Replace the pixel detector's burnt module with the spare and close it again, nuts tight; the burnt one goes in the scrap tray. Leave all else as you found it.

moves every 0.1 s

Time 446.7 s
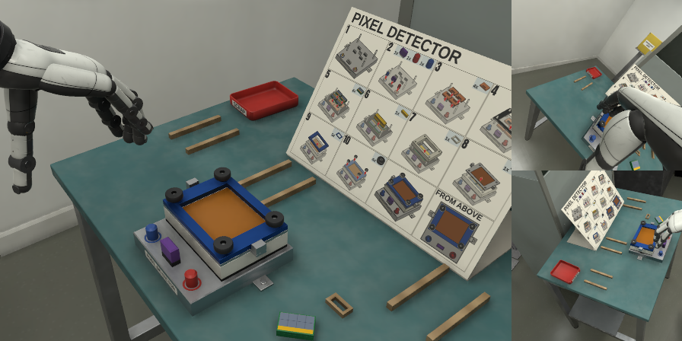C536 R436603407500600500564500577136t521485675i530648677m506649678r482650673l460647646e368541288

R500500499
Ri499500500m500498500
Ri497500500m500473498r500485502l500497502
Ri494500500m501437479r501441491l502469509
Ri493500499m502425446r502417458l509424494
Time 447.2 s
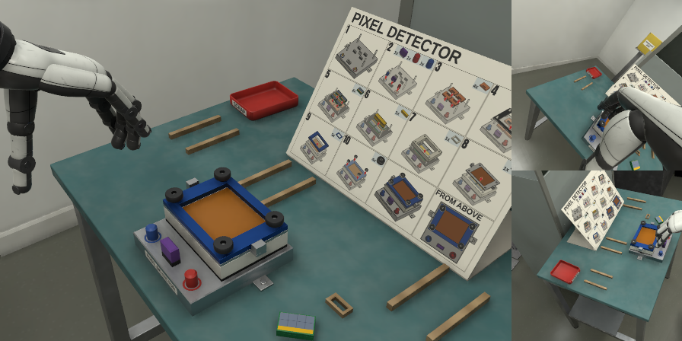C536 R436603407500600499564501577125t521485675i526649677m506613672r482622674l461636651e368541288

Rm503449441r503434425l510416453
Rm502481460r502473438l506450436
Rm501496486r501496470l501489454
Rm500499491l500502481
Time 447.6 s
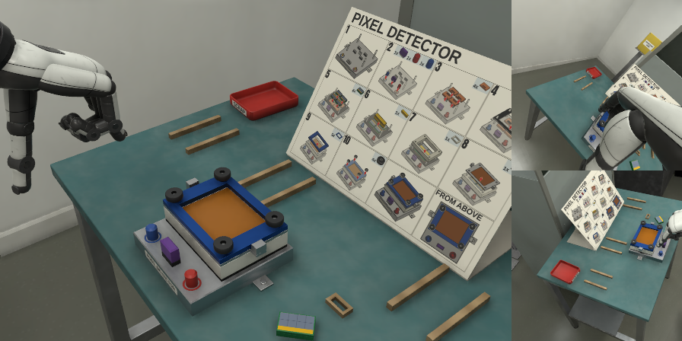C536 R436603407500600499564500577097t521484675i522643678m509562612r485557597l469554592e368541288

Rr500500497l500502495
Rl501500497 B505500500
Rl501500498 B516500500
B532500500
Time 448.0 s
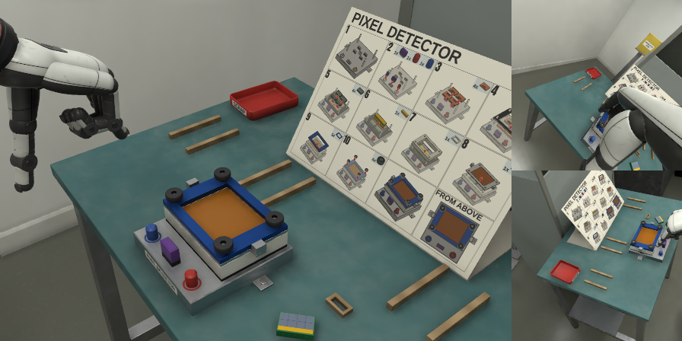C536 R437603409500600500564500577097t521484675i522643678m509562606r485557594l470555586e369541290

B545500500
B553500499
R501500501 B553500499
B549500500
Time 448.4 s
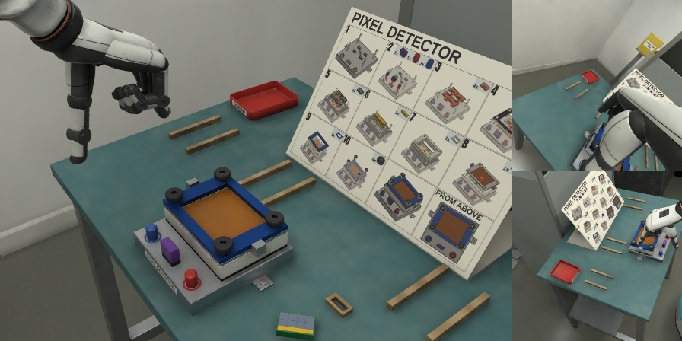C536 R452603426500600500564500577097t521484675i522643678m509562606r486557594l470555585e383541307

B541500500
B529500500
B515500500
hold
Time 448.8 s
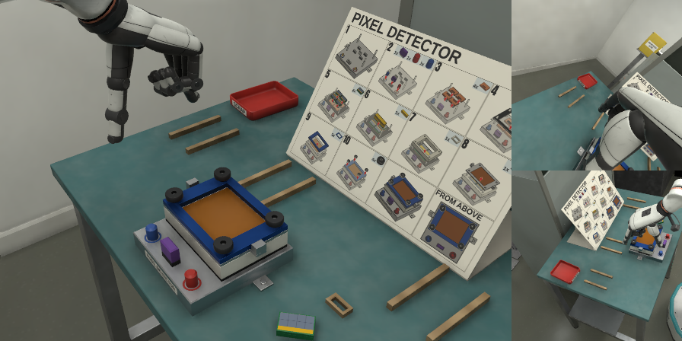C536 R460604437499600499564501577097t521484675i522643678m509562606r486557594l470555585e392541318

hold
hold
hold
hold
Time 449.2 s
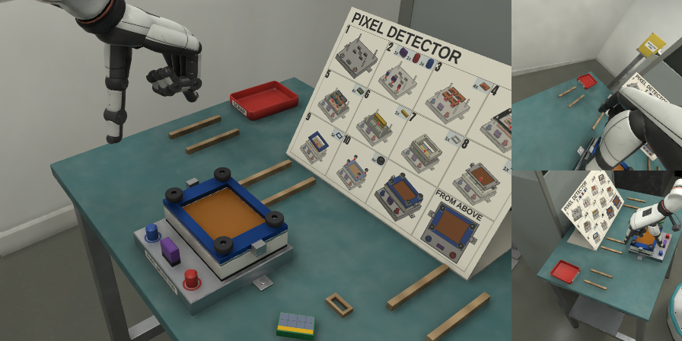C536 R460603436500600499564501577097t521484675i522643678m509562606r486557594l470555585e392541317

hold
R502503493500502500500t500502500i499500500
R505508486500504500500t500507501i500495500
R507511479500506500500t500512501i500490500
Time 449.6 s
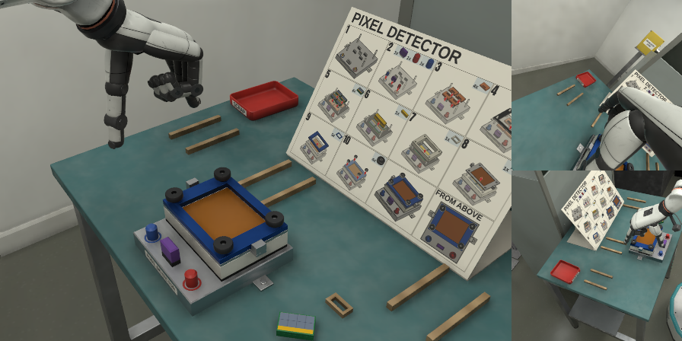C536 R461605434500600499565501576094t522486676i521642678m509562606r486557594l470555585e390542316

R509513474500507500500t500515501i500489500
R510515471500508500500t500513500i500489499
R510517470500508500500t500512500i500489500
R509520475499508499500t500512500i500489500
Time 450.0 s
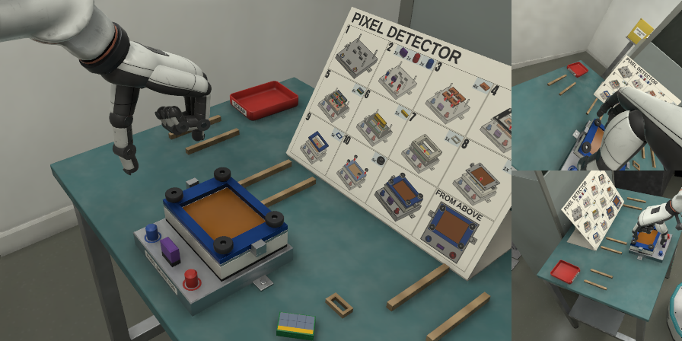C536 R465612421499600500574500567066t522506677i521625678m509562606r486557594l470555585e385544310

R507523482499507499500t500512500i500487500
R504523491499506499500t500511500i500488500
R501518498499505500500t500510500i500488500
R499511501t500510500i500489500
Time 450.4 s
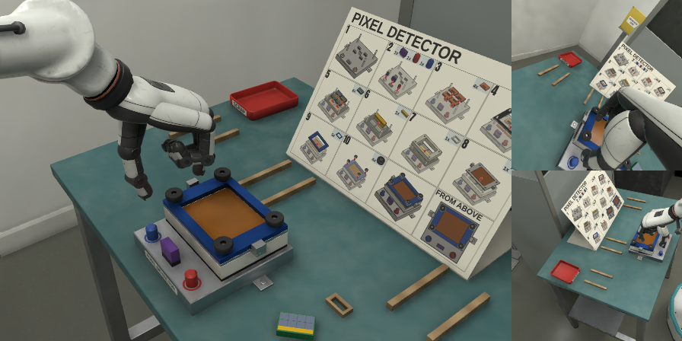C536 R467621417499600500580501560044t522520677i521609678m509562606r486557594l470555585e384544309

Rt500509500i500495500
R500500500500500499500t500499500
Rt500509499i501487498m500500498r500501498l500501498
Rt500502500i500498500m500501500r501500500l500500499
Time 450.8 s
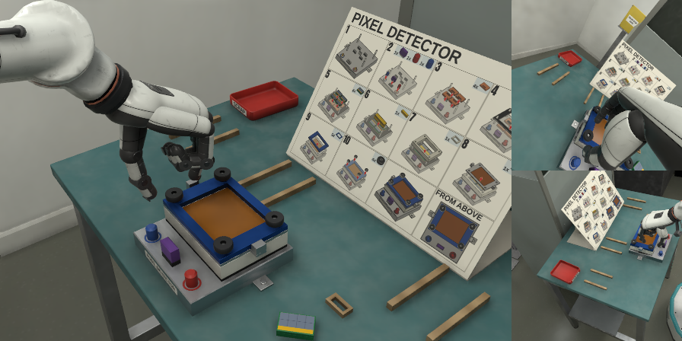C536 R467622417500600500581500559032t522527676i522600678m509561605r486557593l470555585e384544309

Rt499504500m500500501r500500501
Ri499501501m500500501r500500501l501500501
R500501499t500504500i499497500
R500503499t500505500
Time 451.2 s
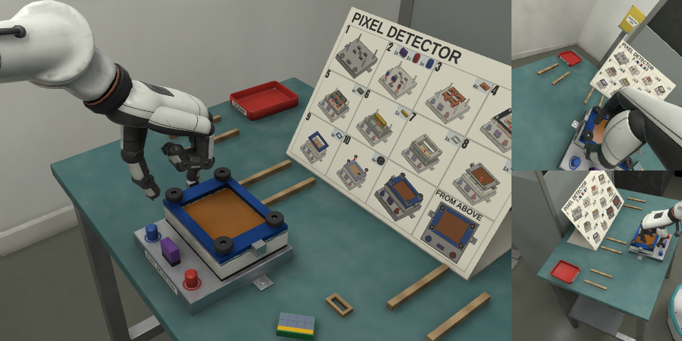C536 R467623417500600500581500559027t521532677i522599678m509561605r486557594l470555585e384544309

R500504499t500506499i500494499m500500499r500500499l500500499
R500504499t501516497i502483496m500500496r500500496l500501497
R500504499t500502500i500497500m500501500r500499500l501500500
R501504499t500496501i499506501m500501502r500500502l500500501
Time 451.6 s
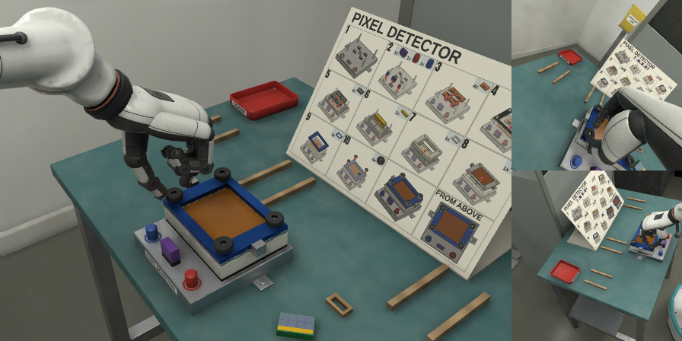C536 R467624417500600500581500559010t522544675i523588676m509561603r486557592l470556583e384544309

R500504500r500500502
R500504500t500496501m500500501
R500504500
R500504500l501500500
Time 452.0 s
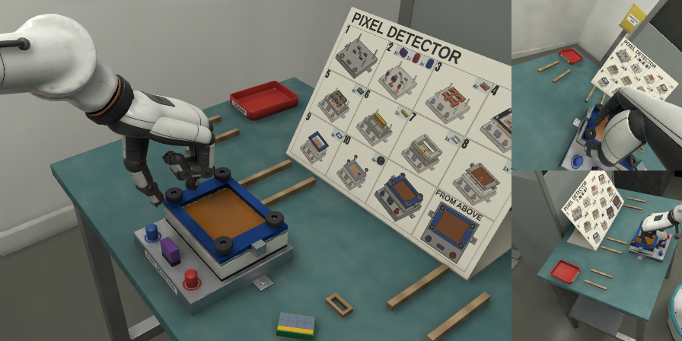C536 R467626417500600500581500559022t521536677i522597678m509562605r486557594l469556584e384544310

R500504499
R500502499
R500501500
hold
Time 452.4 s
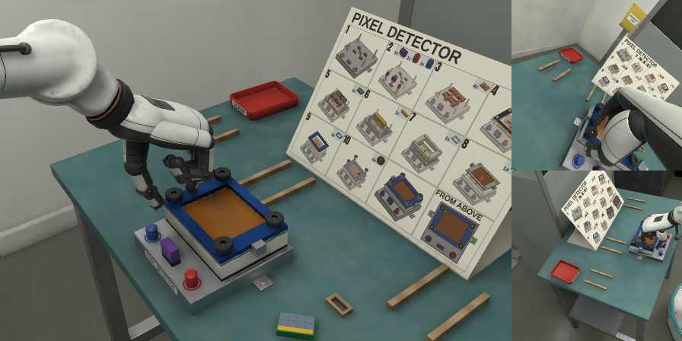C536 R467628417500600500581500559023t521535677i522597678m509562605r486557594l470556584e384544310

hold
R500501499
hold
R500502500
R500500500
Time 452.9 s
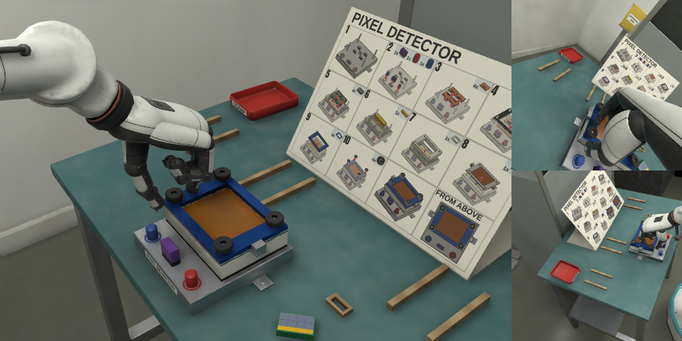C536 R467628417500600500581500559023t521535677i522597678m509562605r486557594l470556584e384544310

hold
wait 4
Rt500506500i500496500
hold
Rt500506500i500496500
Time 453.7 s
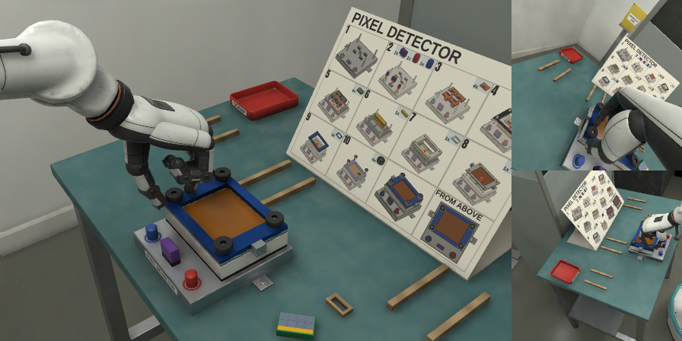C536 R467628417500600500581500559016t521541677i522594678m509562605r486557594l470556584e384544310

Rt500505500i500496500
Rt500505500i500496500
Rt500505499i500496500
Rt500500499i500496500
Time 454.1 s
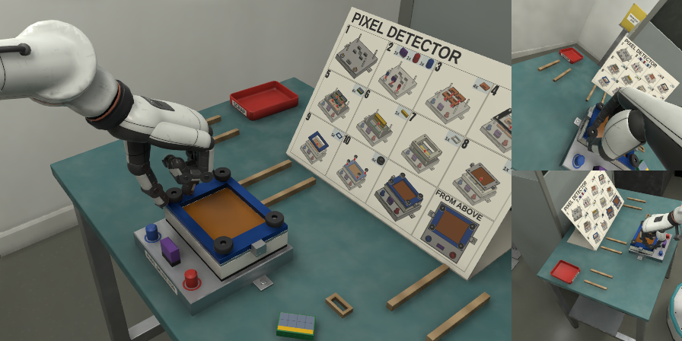C536 R467628416500600500581500559009t521545677i522590678m509562605r486557594l470556584e384544310

Ri500499500
Rt500504499i500498499m500500499r500500499
Rt501508499i501495499m500499495r500500496l500500496
Ri501495499r500500496
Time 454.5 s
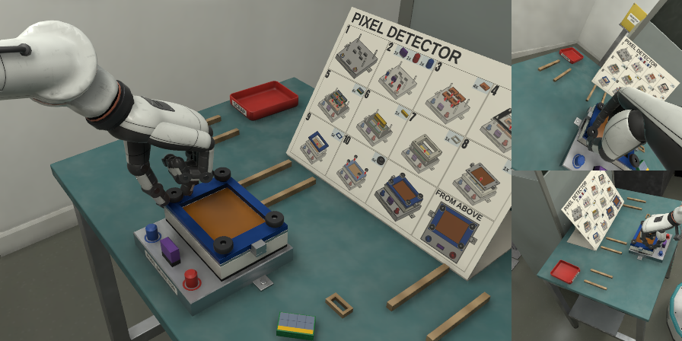C536 R467628417500600500581500559008t521546676i522588678m509562603r486557592l470556583e384544310

Rt501505499i501496499m500500495r500500496l501501496
Rt501505499m500500495r500500496l501501496
Rt501506498i501495498r500500496
Rt500504499i500497499m500500496r500501496l500500497
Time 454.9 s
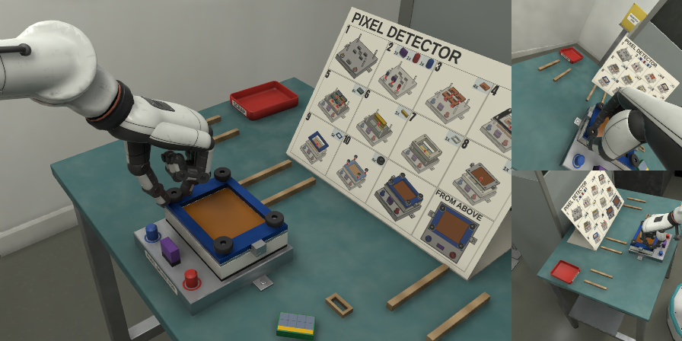C536 R467628416500600500581500559006t521547676i522587677m509561597r486557586l471557578e384544310

Ri500499500m500501497l499501498
Rt501502500r500502499
Rm500501501
Rt501503500i500499500l500500501
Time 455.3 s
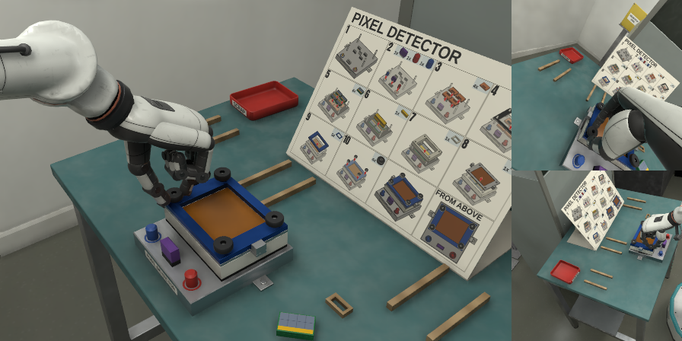C536 R467628416500600500581500559006t521547676i522587677m509563595r486559584l470558576e384544310

Rt501504499i500498499m500500501
hold
R500499500
Ri500499500
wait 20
Rt500501500i500499500
Rt501500500i500499500
Rt500499500i500501500
Rt500498500i500502500
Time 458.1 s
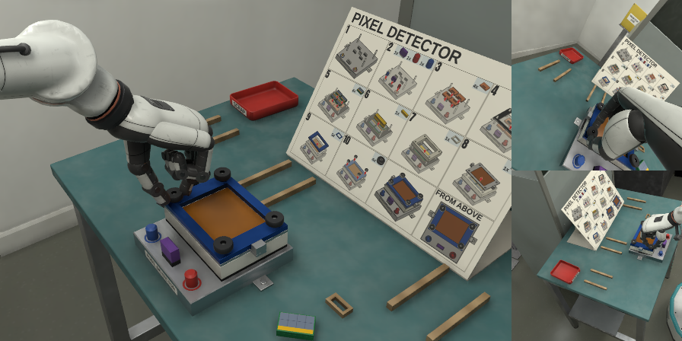C536 R467628417500600500581500559006t521547676i522586677m509563595r486559584l470558577e384544310

Rt500498500i500503500
Rt500497500i500503500
Rt500495500m500499504r500499504l500499503
Ri499502500m500499507r500498506l500498505
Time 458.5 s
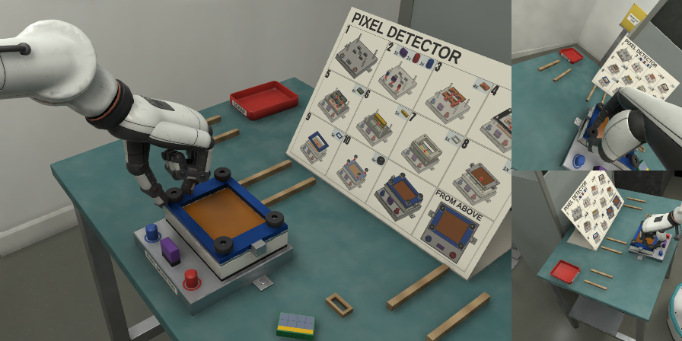C536 R467628417500600500581500559012t521543676i522590677m509562596r486559585l470557577e384544310

Ri499502500m500500507r500499507l500498506
Rm500500503
Ri500501500m500500503r500500503l500500503
hold
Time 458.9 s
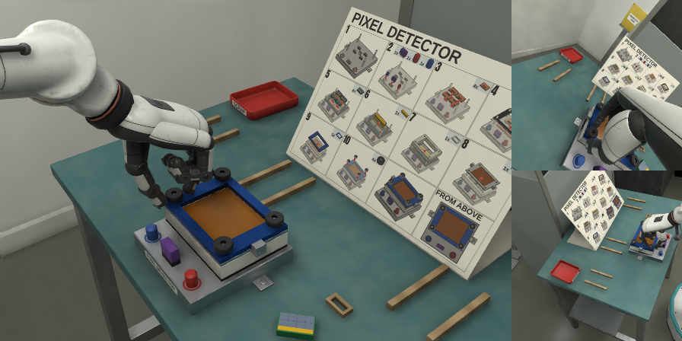C536 R467628417500600500581500559015t521541676i521592677m509561604r486557593l470555584e384544310

hold
Rt501499500m500500501
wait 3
R500500499500503500500
R500500499500510500500
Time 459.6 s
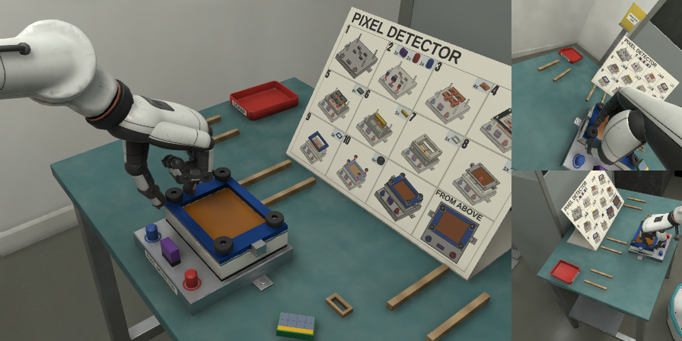C536 R467628416500600500582500558016t522540676i521592677m509561605r486557593l470555585e384544310

R500500500500514500500
R500500500500515500500
R500500500500515500500
R500500500499515500500
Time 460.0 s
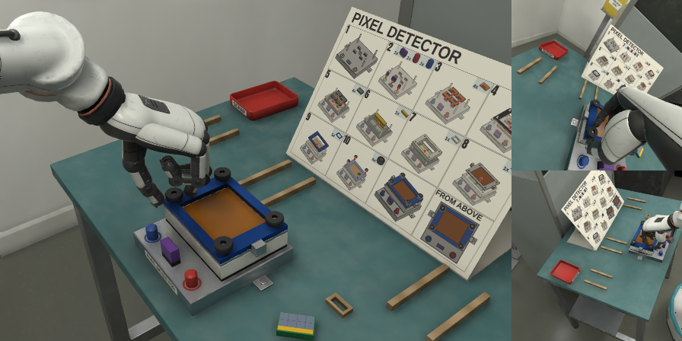C536 R467628416500600500593500538016t522540676i521592677m509561605r486557593l470555585e388543310

R500500500499517500500
R500500500500518500500
R500500500500519500500
R500500500499519500500
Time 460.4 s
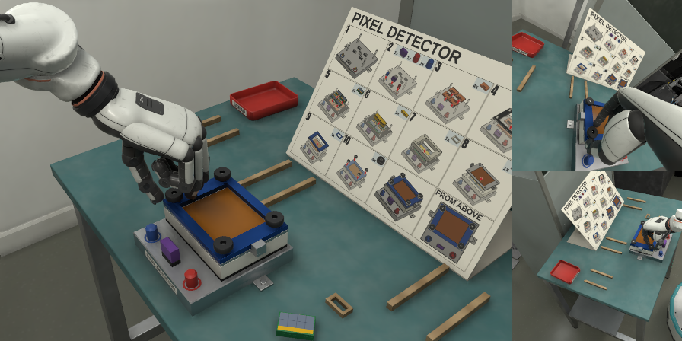C536 R467628416500600501599500511016t522540676i521592677m509561605r486557593l470555585e392542315

R500500501499519500500
R500500500499519501500
R500501500499519501500
R500501500499520500500
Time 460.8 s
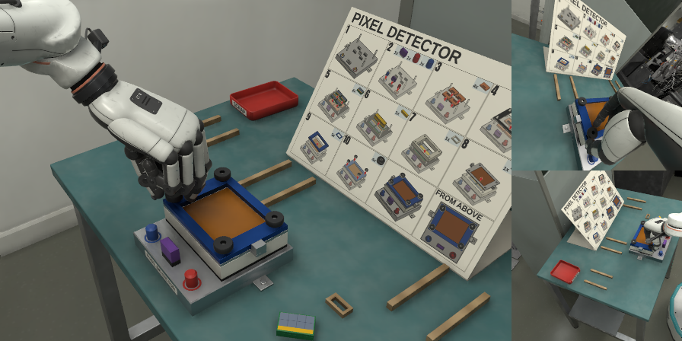C536 R467628417500600501598500481016t522540676i521592677m509561605r486557593l470555585e397540323

R500500500499520500500
R500500500499520501500
R500501500499521501500
R500501499499521501500
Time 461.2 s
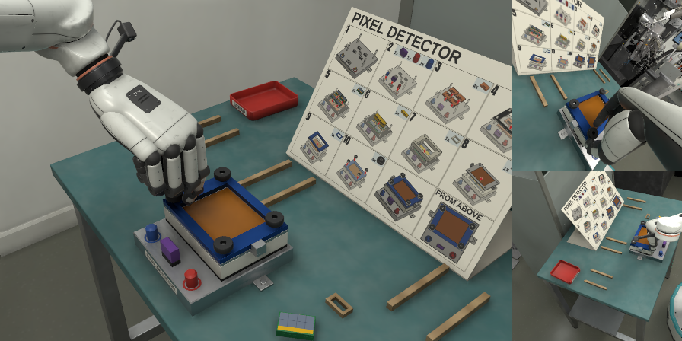C536 R467628417501600501587500452016t522540676i521592677m509561605r486557593l470555585e401540333

R500500499500521501500
R500500499500521501500
R500501500499522501500
R500501500499523501500
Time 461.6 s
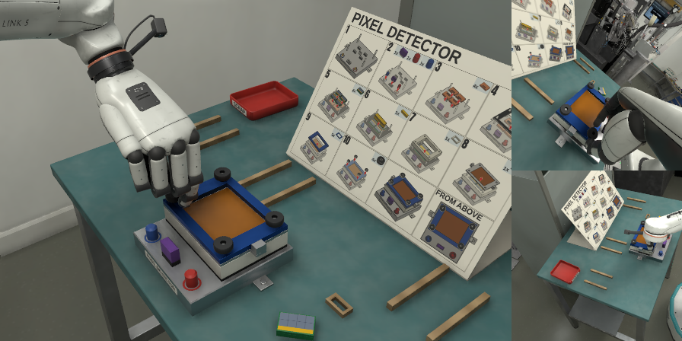C536 R467628416500600501567500426016t522540676i521592677m509561605r486557593l470555585e404541343

R500500499499523501500
R500500499500523501500
R500500499500525501500
R500500499500526501500
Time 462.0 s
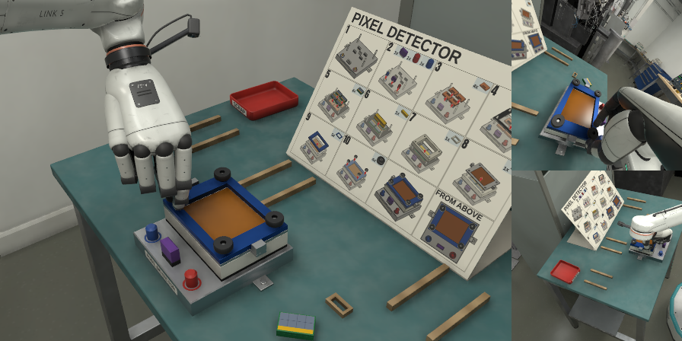C536 R467628416500600501540500408016t522540676i521592677m509561605r486557593l470555585e409543353

R501501499500525501500
R501501499500527501500
R500500499500529501500
R500500499500530500500
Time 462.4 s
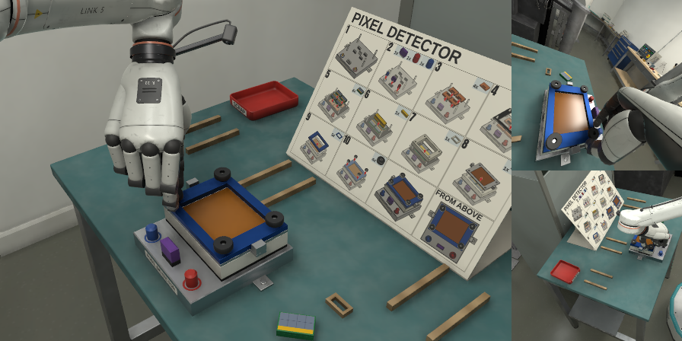C536 R467628416500600500493501400016t522540676i521592677m509561605r486557593l470555585e415546360

R501500499500529500500
R501500499500529501500
R500500498501530501500
R500500498501529501500
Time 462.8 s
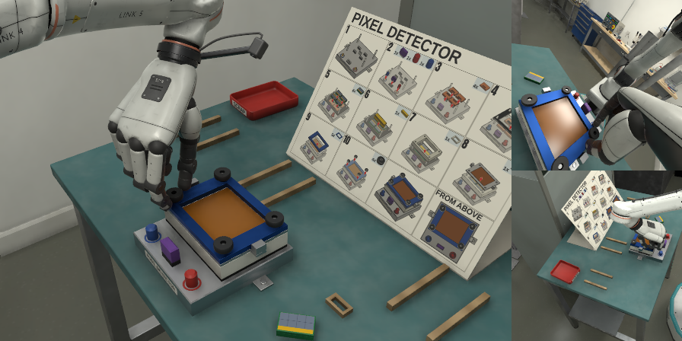C536 R467628416501600500455500411016t521540676i522593677m510561605r486557593l469556585e421548363

R500500498501527501500l501500500
R500500498500527500500i499500500
R500499498500521500500
R500499498501510501500
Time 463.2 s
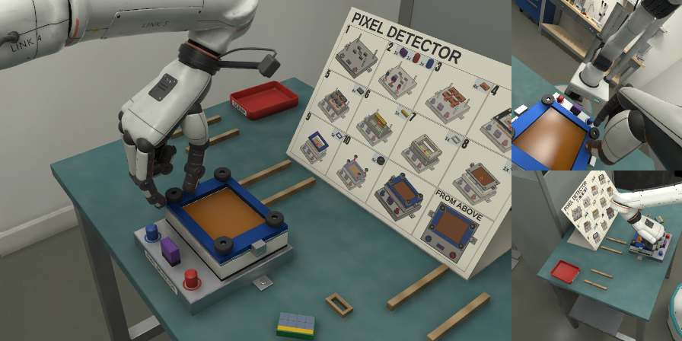C536 R467628416501600499421500439016t521540676i521593678m509561605r486557593l470556585e425549362

hold
hold
hold
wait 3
Rt500504500i500497500
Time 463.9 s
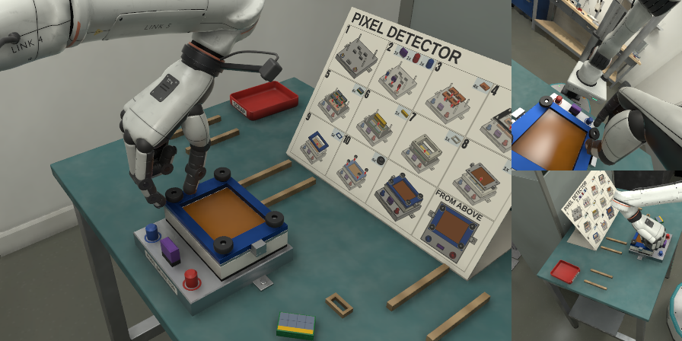C536 R467628416500600500419500441016t521540676i521593678m509561605r486557593l470556585e425549362

hold
Rt500504500i501497500
Rt499503500i500497500
Rt500503500i500497500
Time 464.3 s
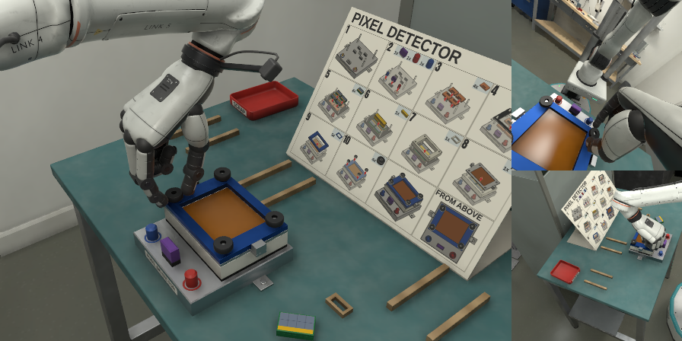C536 R467628416500600500419500441010t521544676i522589678m509561605r486557593l470556585e425549362

R499500499t500503500i500497500
Rt500501500i500499500
Rt501505499i501495499m500500498r500500498l500500498
R500500499t500509498i501492498m500499495r500500496l501500496
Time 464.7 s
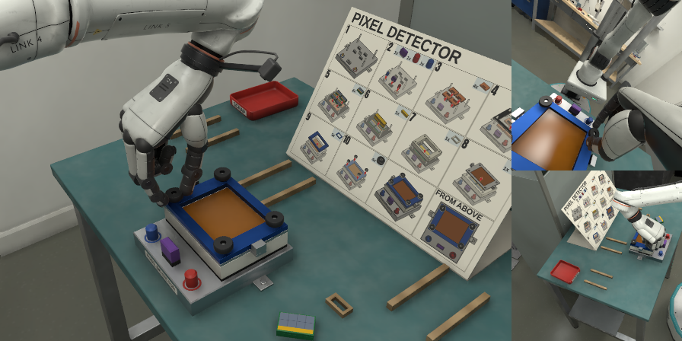C536 R467628416500600500419500441008t521546677i522587678m509562605r486557593l470556585e425549362

Rt501510498i501492498r500500496
R500499499i501493498m500500495r500500496l501501496
Rt501509498i501493498m500500495r500500496l501501496
Rm500500496r500501496
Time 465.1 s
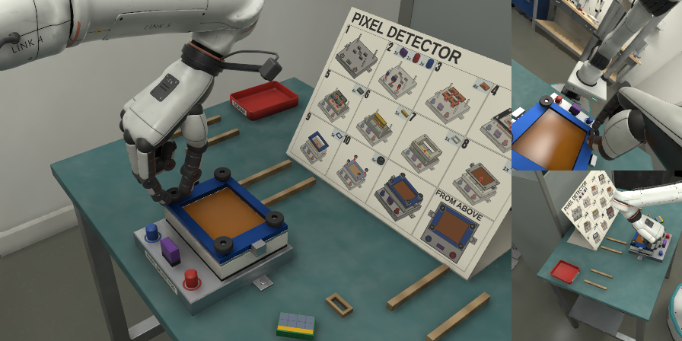C536 R467628416500600500419500441003t521548676i522584677m509561598r486557587l471556579e425549362

Ri501493498m500500496r500501496l500500497
Rm500500496r499501496l499500497
Rm500500496r499501496l499500497
Rm500501496l500501498
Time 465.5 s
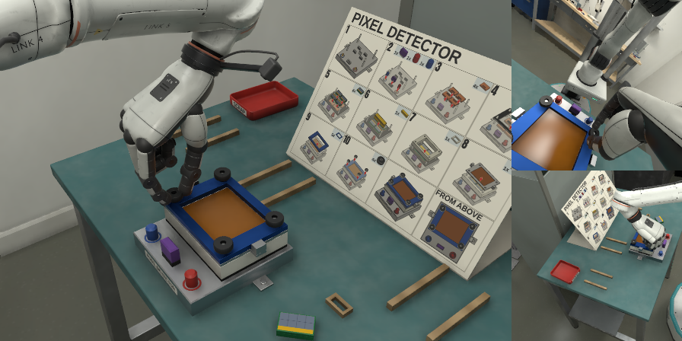C536 R467628416500600500419500441003t521548676i522584677m509561593r486559582l470556575e425549362

Rr500502498
Rm500502498l500502499
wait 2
Rt501510497i501493498r500501499l499501499
hold
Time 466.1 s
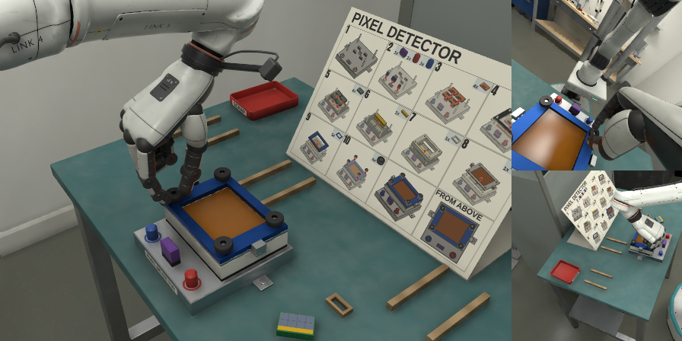C536 R467628416500600500419500441005t521548676i522584677m510564589r486561580l470559573e425549362

hold
hold
R499499499500499500500
R499499499500494500500
R500499499500488500500
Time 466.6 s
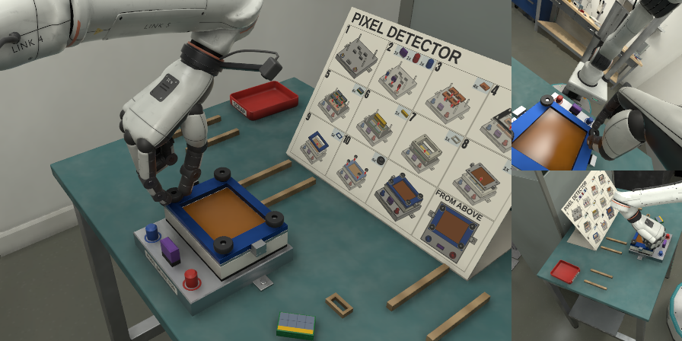C536 R467628416500600500422500437004t521548676i522584677m510564589r486562579l469560572e425549362

R500499499500485499500
R500499499500485499500
R499499499500485500500
R500499499500485500500
